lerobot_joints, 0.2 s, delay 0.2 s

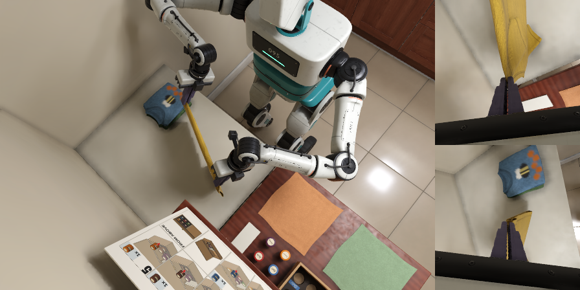R joints 115 41 -98 125 84 -94 17, 444 -187 273, 42 -20 -89, -80 37 -46, 4. L joints 82 35 -63 94 71 -89 -61, 591 134 274, 42 -20 -89, -81 37 -46, 4. Torso joints 349. Base. Camera 677 375 1348, -16 -30 -94, -69 72 -11
{"right_j1.pos": 114.9, "right_j2.pos": 41.2, "right_j3.pos": -98.3, "right_j4.pos": 125.1, "right_j5.pos": 83.7, "right_j6.pos": -94.5, "right_j7.pos": 16.5, "right_grip.pos": 3, "left_j1.pos": 82.4, "left_j2.pos": 34.9, "left_j3.pos": -62.9, "left_j4.pos": 93.7, "left_j5.pos": 71.1, "left_j6.pos": -89.1, "left_j7.pos": -61.2, "left_grip.pos": 3, "t1.pos": 349.2, "forward.pos": 0.0, "left.pos": 0.0, "turn_left.pos": 0.0}

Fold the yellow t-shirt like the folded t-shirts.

{"right_j1.pos": 112.8, "right_j2.pos": 42.2, "right_j3.pos": -100.4, "right_j4.pos": 123.2, "right_j5.pos": 80.5, "right_j6.pos": -91.9, "right_j7.pos": 14.2, "right_grip.pos": 1, "left_j1.pos": 81.4, "left_j2.pos": 32.6, "left_j3.pos": -64.2, "left_j4.pos": 90.0, "left_j5.pos": 69.1, "left_j6.pos": -87.0, "left_j7.pos": -62.6, "left_grip.pos": 0, "t1.pos": 348.9, "forward.pos": 0.0, "left.pos": 0.0, "turn_left.pos": 0.0}
